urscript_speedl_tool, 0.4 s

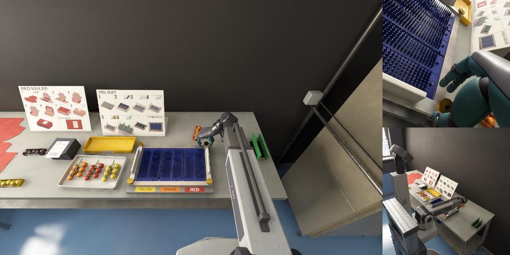R 76 762 600, 0 100 0, -98 0 18, 39, tips 12 17 122, 24 71 123, 6 71 122, -9 32 79, -17 28 71. Base. Head 1 46. Camera 832, 0 72 70, 100 0 0

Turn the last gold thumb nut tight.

speedl(in_tool([-0.032, 0.065, 0.002, 0.00, 0.00, 0.00]), a=5)
rq_move(166)
set_thumb([0.000, 0.000, 0.000])
set_index([0.000, 0.000, 0.000])
set_middle([0.000, 0.000, 0.000])
set_ring([0.000, 0.000, 0.000])
set_little([0.000, 0.000, 0.000])
set_base([-0.001, 0.000, 0.001])
set_head([0.00, 0.00])
